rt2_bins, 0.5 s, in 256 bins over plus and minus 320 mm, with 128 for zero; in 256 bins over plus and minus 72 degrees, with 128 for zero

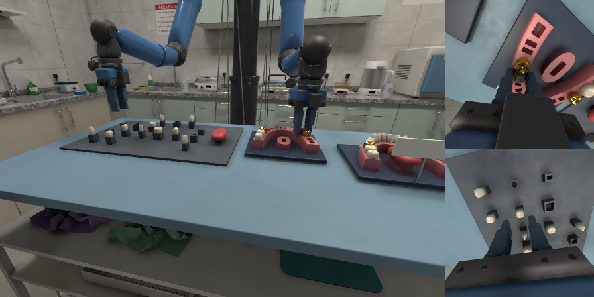R 554 -340 1014, 0 0 -100, -100 0 0, 33. L 498 268 958, 0 0 -100, 39 -92 0, 27. Base. Camera 1162 164 1151, -90 -21 -38, -23 97 0

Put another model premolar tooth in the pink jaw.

0 128 128 122 128 128 128 166 128 128 137 129 128 128 183 128 128 128
